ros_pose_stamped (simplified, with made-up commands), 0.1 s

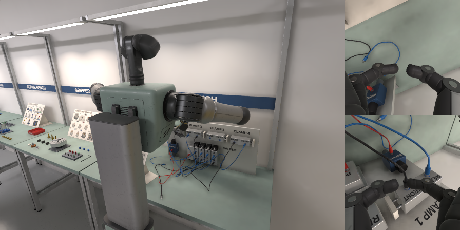R 503 66 251, 23 55 -80, -3 83 56, 11, tips 0 -15 129, 23 101 131, 0 14 131, -23 99 132. L 450 331 185, 3 1 -100, 60 80 2, 11, tips 0 15 128, 23 -103 129, 0 -14 130, -23 -103 129. Base. Camera -587 -534 793, 83 47 -31, 48 -87 -5
right_pose: {position: {x: 0.5027, y: 0.0662, z: 0.2512}, orientation: {x: 0.020, y: 0.948, z: 0.294, w: 0.117}}
right_gripper: {position: 0.0115}
right_thumb: {thumb_x: 0.0000, thumb_y: -0.0151, thumb_z: 0.1290}
right_index: {index_x: 0.0230, index_y: 0.1009, index_z: 0.1306}
right_middle: {middle_x: 0.0000, middle_y: 0.0140, middle_z: 0.1307}
right_ring: {ring_x: -0.0230, ring_y: 0.0991, ring_z: 0.1320}
left_pose: {position: {x: 0.4500, y: 0.3308, z: 0.1853}, orientation: {x: 0.318, y: 0.948, z: 0.007, w: 0.013}}
left_gripper: {position: 0.0112}
left_thumb: {thumb_x: 0.0000, thumb_y: 0.0152, thumb_z: 0.1283}
left_index: {index_x: 0.0230, index_y: -0.1030, index_z: 0.1288}
left_middle: {middle_x: 0.0000, middle_y: -0.0137, middle_z: 0.1304}
left_ring: {ring_x: -0.0230, ring_y: -0.1028, ring_z: 0.1287}
base: {forward: 0.0000, left: 0.0000, turn_left: 0.000}

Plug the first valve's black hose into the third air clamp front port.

right_pose: {position: {x: 0.4809, y: 0.0312, z: 0.2592}, orientation: {x: 0.009, y: 0.957, z: 0.272, w: 0.105}}
right_gripper: {position: 0.0121}
right_thumb: {thumb_x: 0.0000, thumb_y: -0.0154, thumb_z: 0.1288}
right_index: {index_x: 0.0230, index_y: 0.1021, index_z: 0.1297}
right_middle: {middle_x: 0.0000, middle_y: 0.0141, middle_z: 0.1303}
right_ring: {ring_x: -0.0230, ring_y: 0.1031, ring_z: 0.1287}
left_pose: {position: {x: 0.4440, y: 0.2880, z: 0.1766}, orientation: {x: 0.386, y: 0.923, z: 0.010, w: 0.007}}
left_gripper: {position: 0.0109}
left_thumb: {thumb_x: 0.0000, thumb_y: 0.0150, thumb_z: 0.1284}
left_index: {index_x: 0.0230, index_y: -0.1030, index_z: 0.1289}
left_middle: {middle_x: 0.0000, middle_y: -0.0135, middle_z: 0.1303}
left_ring: {ring_x: -0.0230, ring_y: -0.1023, ring_z: 0.1286}
